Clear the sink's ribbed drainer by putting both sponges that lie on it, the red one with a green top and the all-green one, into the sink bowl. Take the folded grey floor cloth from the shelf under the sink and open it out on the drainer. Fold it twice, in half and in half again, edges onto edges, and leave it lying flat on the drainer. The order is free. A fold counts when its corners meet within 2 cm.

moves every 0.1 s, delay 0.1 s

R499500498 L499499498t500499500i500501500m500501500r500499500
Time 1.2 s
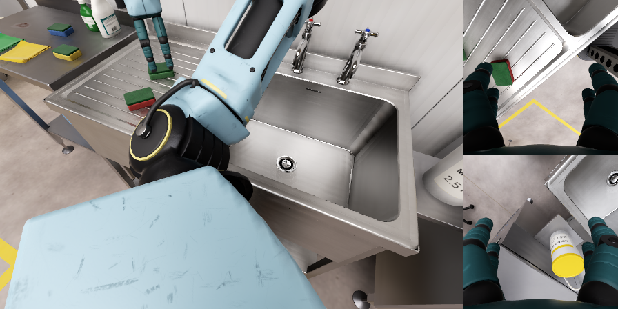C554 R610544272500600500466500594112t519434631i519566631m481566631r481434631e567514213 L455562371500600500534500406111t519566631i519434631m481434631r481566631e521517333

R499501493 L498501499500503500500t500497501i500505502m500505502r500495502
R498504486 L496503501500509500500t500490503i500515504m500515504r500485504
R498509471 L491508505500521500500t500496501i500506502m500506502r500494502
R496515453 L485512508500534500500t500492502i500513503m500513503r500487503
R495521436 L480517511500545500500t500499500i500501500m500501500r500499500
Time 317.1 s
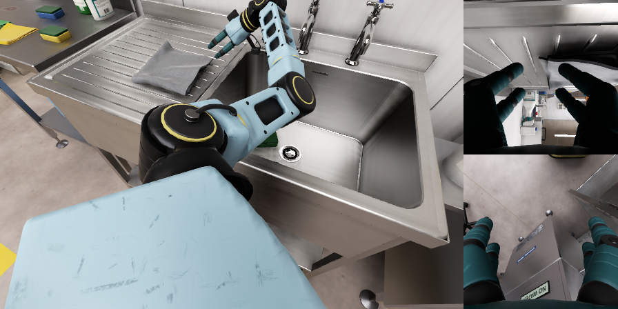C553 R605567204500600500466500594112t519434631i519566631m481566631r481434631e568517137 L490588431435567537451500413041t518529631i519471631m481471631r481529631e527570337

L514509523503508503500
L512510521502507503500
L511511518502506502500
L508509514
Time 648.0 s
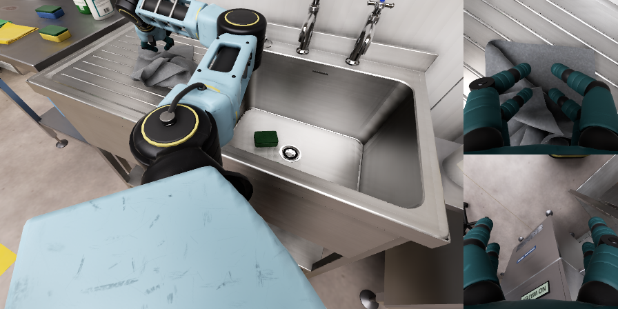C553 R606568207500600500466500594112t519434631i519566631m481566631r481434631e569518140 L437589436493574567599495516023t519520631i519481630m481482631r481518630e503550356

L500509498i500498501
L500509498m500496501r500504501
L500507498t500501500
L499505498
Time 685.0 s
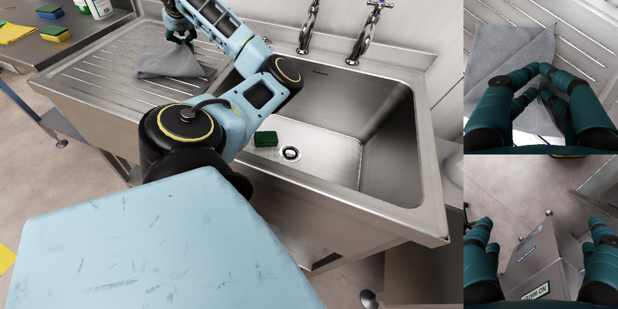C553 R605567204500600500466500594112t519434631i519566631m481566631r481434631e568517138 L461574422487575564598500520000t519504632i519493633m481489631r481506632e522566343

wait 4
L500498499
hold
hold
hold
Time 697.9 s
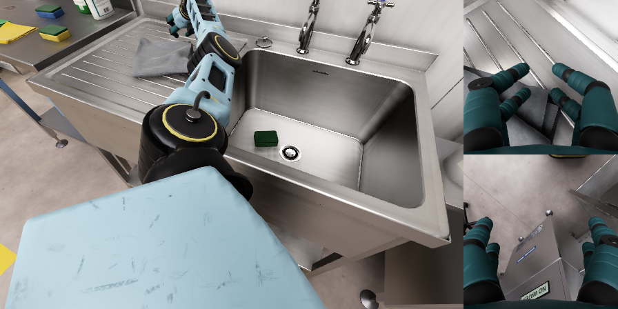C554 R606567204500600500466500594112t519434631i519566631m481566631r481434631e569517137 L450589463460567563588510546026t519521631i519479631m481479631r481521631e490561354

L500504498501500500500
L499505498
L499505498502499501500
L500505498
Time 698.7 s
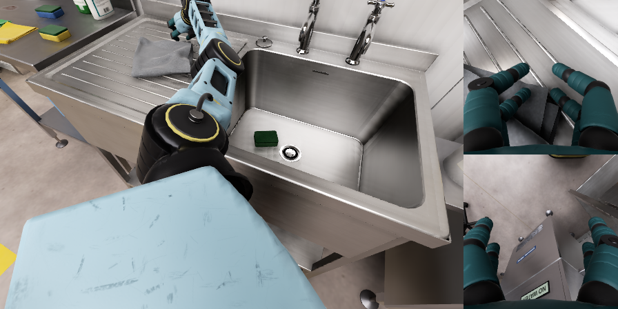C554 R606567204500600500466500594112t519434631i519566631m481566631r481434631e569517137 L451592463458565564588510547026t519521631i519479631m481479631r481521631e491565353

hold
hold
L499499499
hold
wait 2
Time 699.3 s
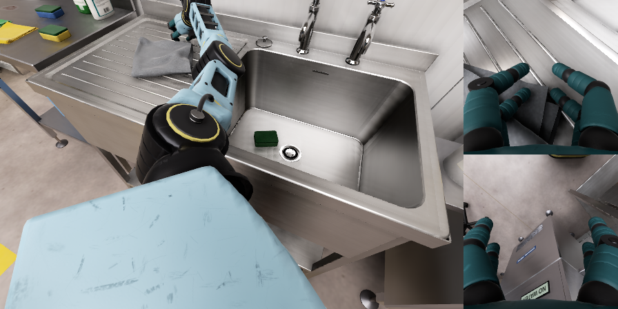C554 R606567204500600500466500594112t519434631i519566631m481566631r481434631e569517137 L451593463458564564588511547026t519521631i519479631m481479631r481521631e491565353

L498499499
L497499499t500495500i500504500m500505500r500496500
hold
Lt500495500i500504500r500495500
Lt500495500i500504500m500505500r500495500
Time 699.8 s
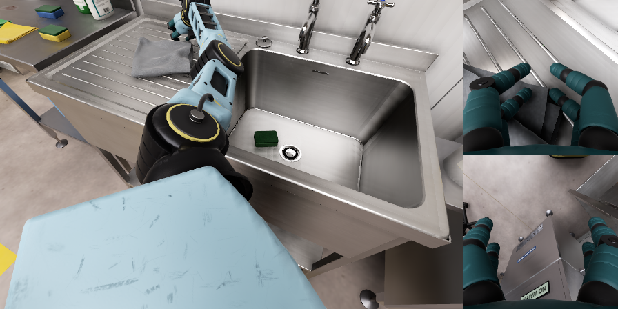C554 R606567204500600500466500594112t519434631i519566631m481566631r481434631e569517137 L450593463458564564588511547019t519517631i519482631m481482631r481518631e491565353

Lt500495500i500504500m500505500r500495500
Lt500495500i500504500m500505500r500495500
Lt500495500i500504500m500505500r500495500
Lt500495500i500504500m500505500r500495500
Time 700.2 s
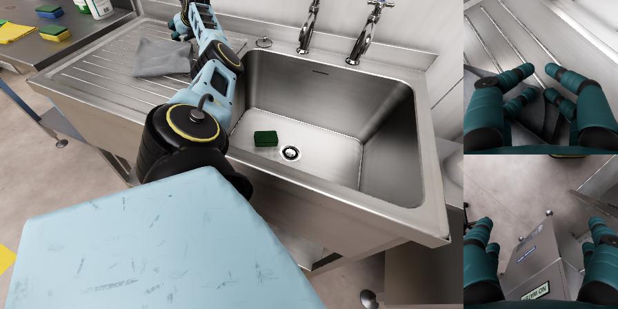C554 R606567204500600500466500594112t519434631i519566631m481566631r481434631e569517137 L450593463458564564588511547009t519511631i519486631m481487631r481513631e491565353

Lt500495500i500504500m500505500r500495500
Lt500495500i500504500m500505500r500495500
L499498498t500494500i500504500m500505500r500495500
L499497498t500494500i500504500m500505500r500495500
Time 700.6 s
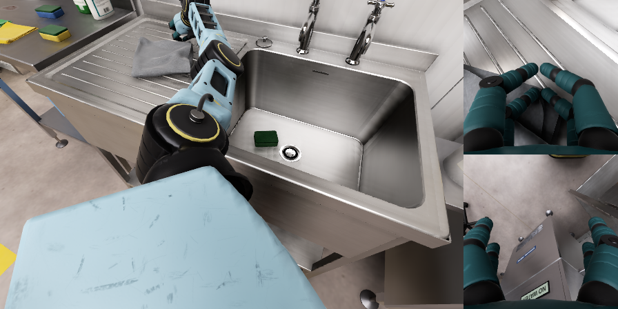C554 R606567204500600500466500594112t519434631i519566631m481566631r481434631e569517137 L450593463458564564588511547000t519505631i519490631m481492631r481508631e491565353

L499496498i500505500m500506499r500494499
L499493497i500506500m500507499r500493499
L499490496i500507499m500507499r500493499
L499488496501500500500i500509498
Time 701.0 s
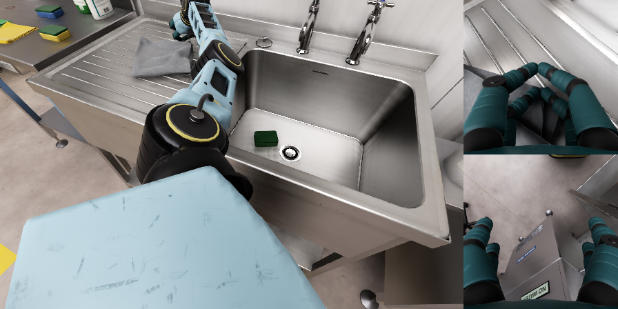C554 R606567204500600500466500594112t519434631i519566631m481566631r481434631e569517137 L450592463458564564588511547000t519503633i519490633m481493633r481507633e492565353

L499486495t500496498i500506498m500506498r500494498
L498486495t500492496i500511495m500512494r500489494
L499485495t500488493i500518491m500518490r500482490
L499485494501502499500t500484491i500524487m500524486r500476486
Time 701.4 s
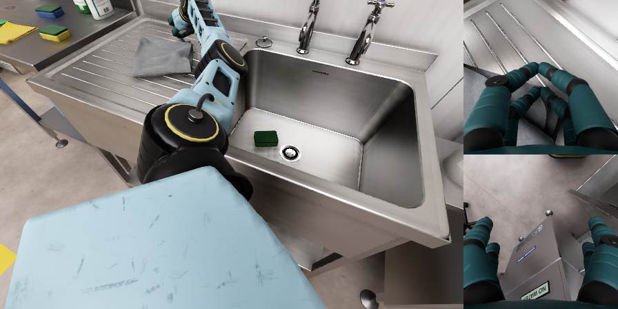C554 R606567204500600500466500594112t519434631i519566631m481566631r481434631e569517137 L450588462458564565588510547000t519503632i519492633m481494633r481506633e494564353

L499485493501503498500
L498485492502505496500
L498484491503507495500
L498485490503507494500
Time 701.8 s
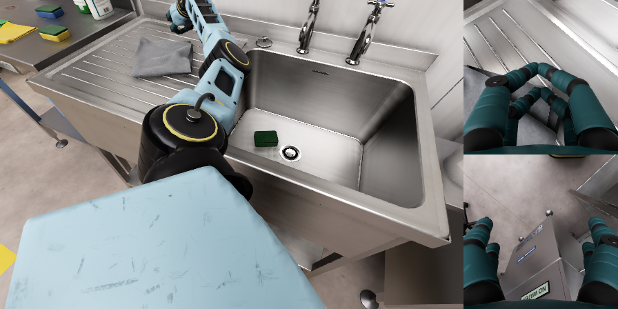C554 R606567204500600500466500594112t519434631i519566631m481566631r481434631e569517137 L450583460462564567590507544000t519502632i519492633m481495633r481505632e497564353

L498486490503507494500t500502499i500503498m500500498r500499498
L499489492502506495500t500503499r500500498
L499492494i500502498
L499495496t500498498i500506497m500505497r500495497
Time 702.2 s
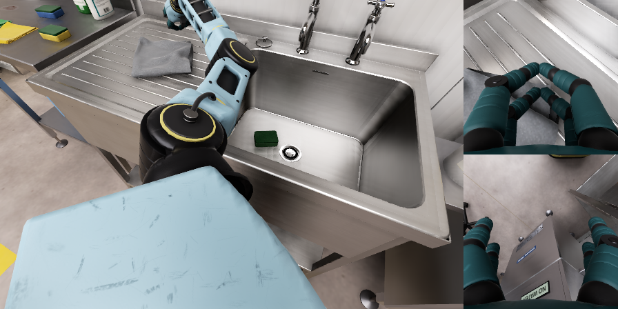C553 R606568207500600500466500594112t519434631i519566631m481566631r481434631e569518140 L449580461471564571593501537000t519506632i519492632m481493632r481507632e499564356

Lt500496498i500507497m500507497r500493497
hold
hold
L499499500500502500500t500498499i500505498m500505498r500495498
L499500501500503500500t500502500i500500499m500500499r500500499
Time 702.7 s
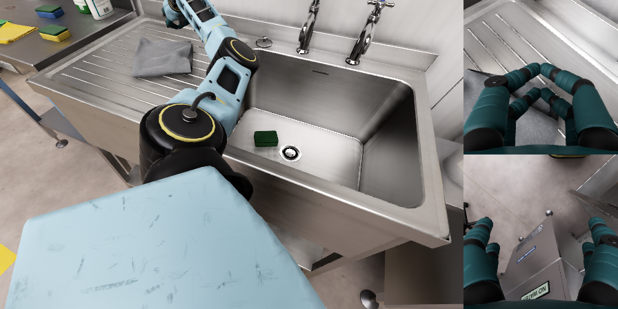C554 R606567204500600500466500594112t519434631i519566631m481566631r481434631e569517137 L449579457472564571593500536000t519506631i519493631m481494631r481506631e499563352

L498502504500506500500t500509500i500493500m500492500r500508500
L498504506500508500500t500508500
L498506508499510500500t500513500i500487500m500487500r500514500
L497507509499511501500t500506500i500493500m500493500r500507500
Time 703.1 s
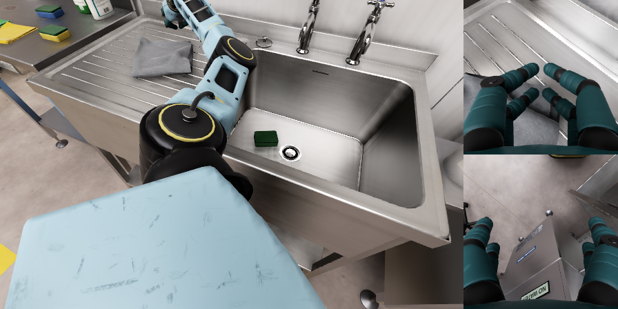C553 R606568207500600500466500594112t519434631i519566631m481566631r481434631e569518140 L449581462477564573595500530010t519514631i519488631m481487631r481513631e496563357

L497508509499511501500t500509500i500489500m500489500r500511500
L497509508499510500500m500493500r500507500
L498511506499507500500
L498513504500504500500t500501500i500498500r500501500
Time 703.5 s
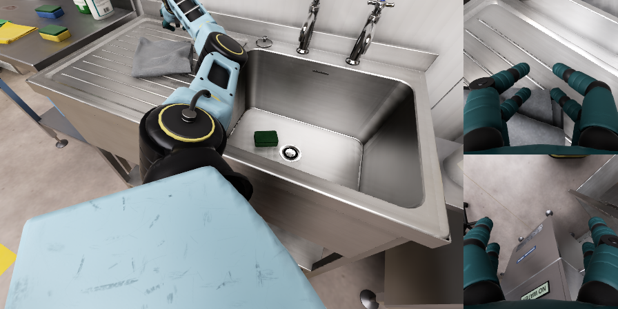C553 R606568207500600500466500594112t519434631i519566631m481566631r481434631e569518140 L449584465484565574598501519031t519524631i519477631m481477631r481524631e491561358

L498514503
L498514502
L498511501
L498508500
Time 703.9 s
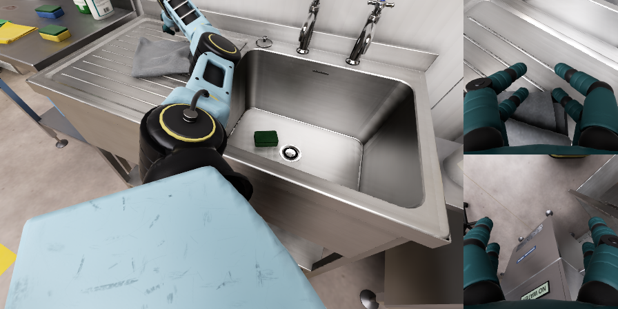C553 R606568207500600500466500594112t519434631i519566631m481566631r481434631e569518140 L448588467486565574599502517032t519524631i519476631m481476631r481524631e489562358

hold
L499502499
hold
hold
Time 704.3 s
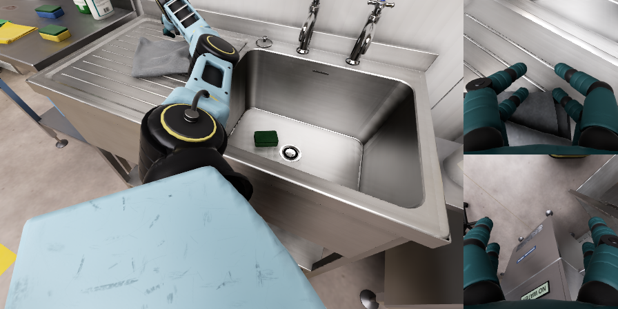C554 R606567204500600500466500594112t519434631i519566631m481566631r481434631e569517137 L448590464486565574599502517032t519524631i519476631m481476631r481524631e489562354

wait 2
L500500499
L500502499
L500503498
L500504498
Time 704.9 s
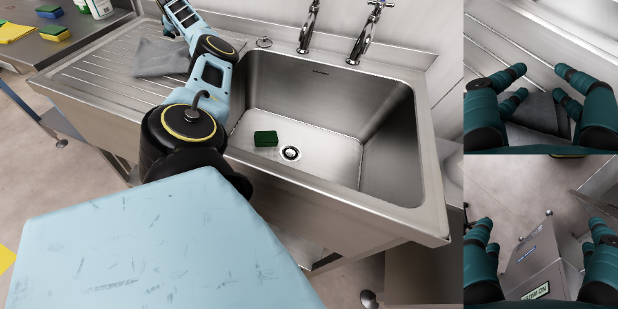C553 R606568207500600500466500594112t519434631i519566631m481566631r481434631e569518140 L448591467486565574599502517032t519524631i519476631m481476631r481524631e489563358

L500504498
L500505498
L500505498
L499505498
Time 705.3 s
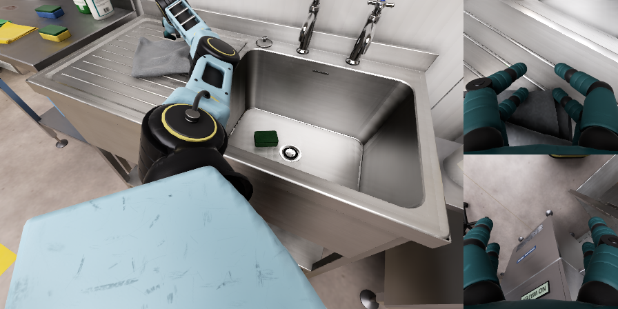C553 R606568207500600500466500594112t519434631i519566631m481566631r481434631e569518140 L448593467486565574599502517032t519524631i519476631m481476631r481524631e489564357

L499504499
L499504499
L499504499
L500504498
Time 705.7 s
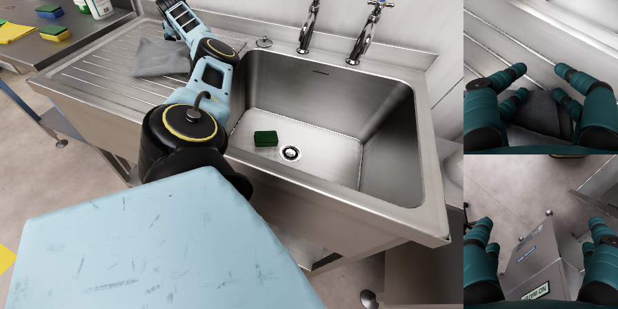C553 R606568207500600500466500594112t519434631i519566631m481566631r481434631e569518140 L448595467486565574599502517032t519524631i519476631m481476631r481524631e489564357

L500503498
hold
hold
Lm500501500
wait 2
L496500498
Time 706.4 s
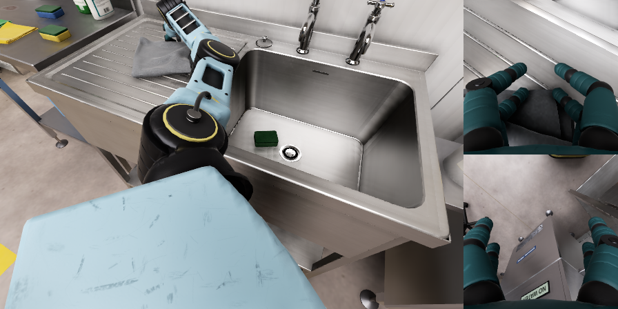C553 R606568207500600500466500594112t519434631i519566631m481566631r481434631e569518140 L448596467486565574599502517032t519524631i519476631m481476631r481524631e489565357

L493500496t500495500i500505500m500505500r500495500
L492500496
Lt500495500i500505500m500505500r500495500
Lt500495500i500505500m500504500r500495500
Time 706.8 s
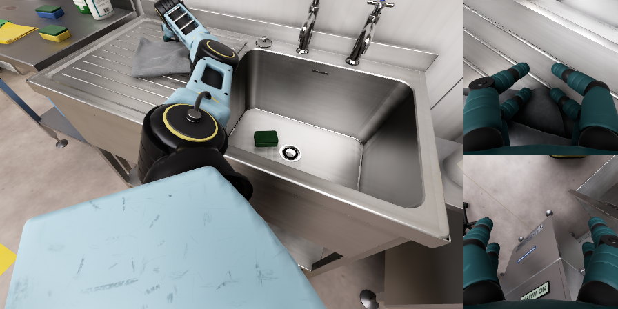C553 R605566204500600500466500594112t519434631i519566631m481566631r481434631e568517138 L447594464486565574599502516023t519519631i519480631m481481631r481520631e489563355

L499500499t500495500i500505500m500504500r500495500
Lt500495500i500505500m500504500r500495500
Lt500495500i500505500m500504500r500495500
Lt500495500i500505500m500504500r500495500
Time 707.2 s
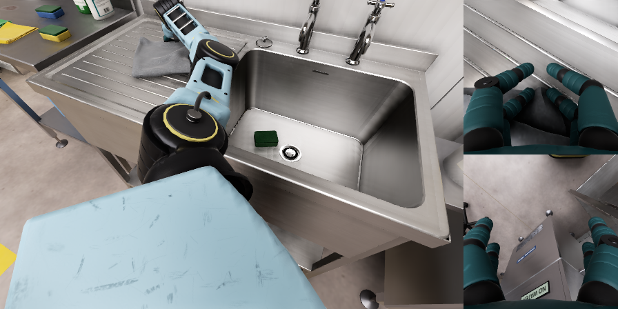C553 R606568207500600500466500594112t519434631i519566631m481566631r481434631e569518140 L446596466486565574599502517011t519513631i519485631m481485631r481514631e489565357

Lt500495500i500505500m500504500r500495500
Lt500495500i500505500m500504500r500495500
Lt500495500i500505500m500499500r500494500
Lt500495500i500505500r500494500
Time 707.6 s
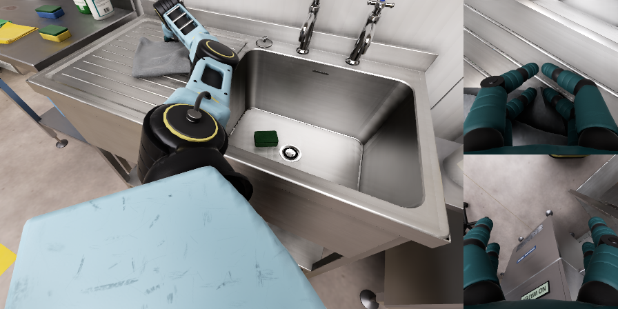C553 R606568207500600500466500594112t519434631i519566631m481566631r481434631e569518141 L446596466486565574599502517000t519507631i519491631m481487631r481510632e489565357

Lt500495500i500505500r500493499
L500499500t500494500i500506500r500493499
L499497499i500507499r500493499
L499495499t500496498i500506497m500503499r500495498
